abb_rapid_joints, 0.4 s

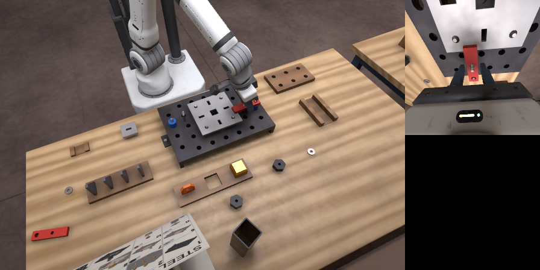R joints -28 10 118 19 47 -75, 435 255 863, 0 26 -96, -100 -1 0, 37. Torso joints 318. Base. Camera 909 -76 1522, -53 17 -83, 38 92 -5
MoveAbsJ [-27.6,10.1,117.7,18.8,46.6,-75.0], vmax, fine, tool0;
g_MoveTo 36.7;
Set_torso [318.3];
Set_base [0.0,0.0,0.0];

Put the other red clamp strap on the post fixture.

MoveAbsJ [-26.8,7.5,115.6,17.3,51.3,-73.5], vmax, fine, tool0;
g_MoveTo 43.8;
